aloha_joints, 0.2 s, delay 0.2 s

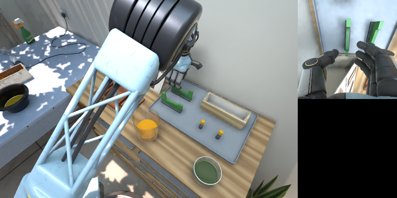R joints 64 45 27 84 -22 56 -158, 581 -557 115, 0 1 -100, -59 81 0, 49, tips 0 -37 176, 30 35 178, 0 35 178, -30 35 178. Torso joints 516. Base. Camera -10 -265 756, 62 -13 -78, -25 -97 -4
[1.119, 0.791, 0.467, 1.474, -0.393, 0.974, -2.754, 0.32, 0.000, -0.037, 0.176, 0.030, 0.035, 0.178, 0.000, 0.035, 0.178, -0.030, 0.035, 0.178, 0.516, 0.000, 0.000, 0.000]

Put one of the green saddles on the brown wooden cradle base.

[1.116, 0.797, 0.464, 1.473, -0.397, 0.965, -2.751, 0.33, 0.000, -0.037, 0.176, 0.030, 0.036, 0.178, 0.000, 0.036, 0.178, -0.030, 0.036, 0.178, 0.516, 0.000, 0.000, 0.000]
